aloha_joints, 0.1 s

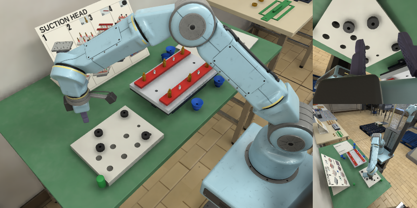R joints -22 44 22 79 -38 71 -30, 549 342 138, 0 -1 -100, 85 -53 1, 46. Torso joints 530. Base. Camera 31 583 769, 46 -50 -73, -74 -67 0
[-0.390, 0.765, 0.388, 1.386, -0.659, 1.240, -0.515, 0.64, 0.530, 0.000, 0.000, 0.000]

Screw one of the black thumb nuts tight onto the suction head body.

[-0.364, 0.741, 0.354, 1.475, -0.608, 1.147, -0.357, 0.63, 0.530, 0.000, 0.000, 0.000]
